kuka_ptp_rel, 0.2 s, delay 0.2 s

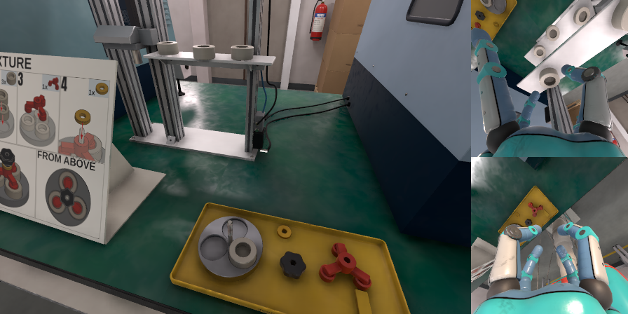R joints 73 54 -51 133 98 -103 -84, 313 -176 297, -1 1 -100, -100 4 1, 38, tips 0 -26 123, 26 0 123, 0 26 123, -26 0 123. L joints 116 36 -89 58 -69 90 136, 572 114 456, 18 0 -98, 0 100 0, 53, tips 0 33 123, 94 0 111, 0 -33 123, -92 0 112. Torso joints 472. Base. Head 12 36. Camera 163 18 330, 79 16 -59, 20 -98 0

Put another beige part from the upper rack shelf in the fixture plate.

R: PTP_REL {A1 -0.16, A2 0.12, A3 -0.01, A4 -0.01, A5 -0.11, A6 0.07, A7 -0.19}
R: GRIP(38.2)
L: PTP_REL {A1 -0.12, A2 -0.30, A3 0.11, A4 -0.69, A5 -0.01, A6 -0.27, A7 -0.23}
L: GRIP(52.6)
